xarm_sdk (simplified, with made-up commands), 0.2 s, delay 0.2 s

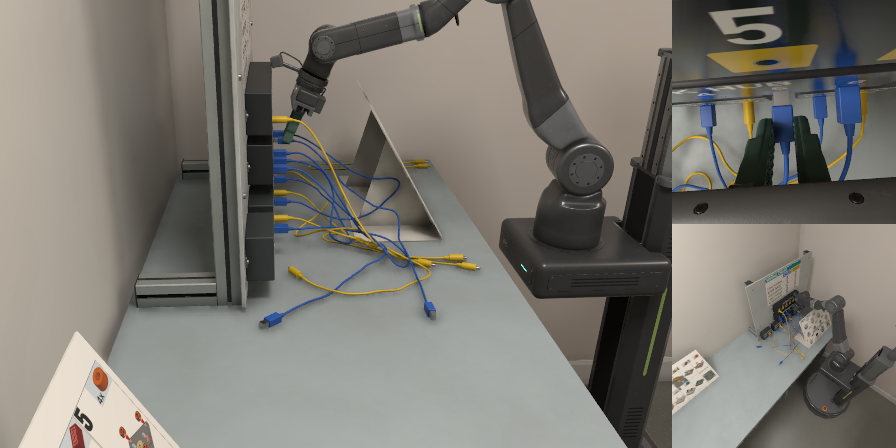R 685 -146 186, 40 0 -92, 0 -100 0, 15. Base. Camera 714 1318 613, -9 -91 -40, -100 9 2
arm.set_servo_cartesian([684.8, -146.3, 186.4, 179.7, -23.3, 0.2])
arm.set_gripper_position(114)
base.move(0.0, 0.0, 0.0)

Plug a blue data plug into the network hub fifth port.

arm.set_servo_cartesian([702.7, -147.0, 187.7, 180.0, -24.9, 0.0])
arm.set_gripper_position(4)
base.move(-0.4, 0.0, 0.0)
